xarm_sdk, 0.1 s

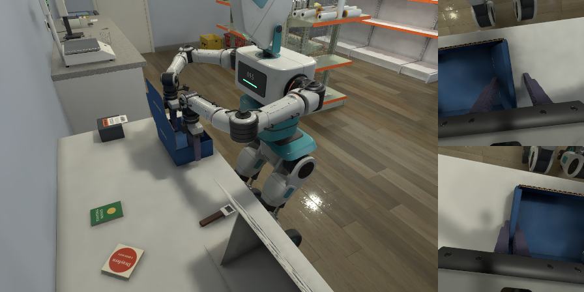R 410 -270 811, 1 -1 -100, 1 100 -1, 9. L 412 -10 817, 0 1 -100, 1 100 1, 63. Base. Camera 748 871 1522, -38 -72 -58, -88 47 -1
right.set_servo_cartesian([409.6, -269.5, 810.8, -179.6, 0.4, 179.5])
right.set_gripper_position(58)
left.set_servo_cartesian([412.3, -10.4, 817.1, 179.4, -0.2, 179.4])
left.set_gripper_position(416)
base.move(0.0, 0.0, 0.0)

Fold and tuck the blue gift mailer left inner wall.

right.set_servo_cartesian([407.8, -267.6, 798.8, -179.6, -0.6, 179.6])
right.set_gripper_position(0)
left.set_servo_cartesian([413.4, -9.7, 814.2, 179.1, -0.4, 179.4])
left.set_gripper_position(414)
